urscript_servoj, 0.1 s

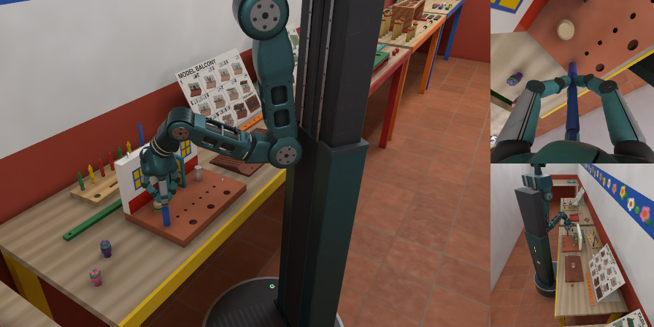R joints 11 -17 133 -14 -79 -160, 320 -74 121, 0 0 -100, -83 55 0, 8, tips 0 -12 152, 11 6 152, -11 6 153. Torso joints 730. Base. Camera 424 821 774, -30 -79 -53, -94 35 0
servoj([0.1941, -0.2958, 2.3271, -0.2508, -1.3779, -2.7844])
rq_move(241)
set_thumb([0.000, -0.012, 0.152])
set_index([0.011, 0.006, 0.152])
set_middle([-0.011, 0.006, 0.153])
set_torso([0.730])
set_base([0.000, 0.000, 0.0000])

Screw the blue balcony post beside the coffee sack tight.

servoj([0.1141, -0.2676, 2.3086, -0.4283, -1.4773, -2.5386])
rq_move(255)
set_thumb([0.000, -0.006, 0.149])
set_index([0.004, 0.002, 0.148])
set_middle([-0.002, 0.001, 0.147])
set_base([0.000, 0.000, -0.0001])
